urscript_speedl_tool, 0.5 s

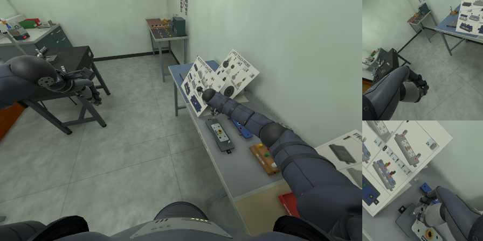R 220 569 539, 0 100 0, 85 0 52, 13, tips 15 33 125, 24 61 125, 6 61 126, -10 43 56, -22 42 50. L -361 346 391, 1 100 0, 17 0 -98, 0, tips 15 -45 123, 24 -50 125, 6 -51 125, -10 -43 56, -22 -42 51. Base. Head 0 50. Camera 676, 0 77 64, 100 0 0

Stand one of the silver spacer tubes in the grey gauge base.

speedl(in_tool([-0.002, -0.002, 0.014, 0.00, 0.00, 0.00]), a=5) # right
rq_move(255) # right
set_thumb([0.000, 0.000, 0.000]) # right
set_index([0.000, 0.000, 0.000]) # right
set_middle([0.000, 0.000, 0.000]) # right
set_ring([0.000, 0.000, 0.000]) # right
set_little([0.000, 0.000, 0.000]) # right
speedl(in_tool([0.000, 0.000, 0.000, 0.00, 0.00, 0.00]), a=5) # left
rq_move(255) # left
set_thumb([0.000, 0.000, 0.000]) # left
set_index([0.000, 0.000, 0.000]) # left
set_middle([0.000, 0.000, 0.000]) # left
set_ring([0.000, 0.000, 0.000]) # left
set_little([0.000, 0.000, 0.000]) # left
set_base([0.000, 0.000, 0.000])
set_head([0.00, 0.00])
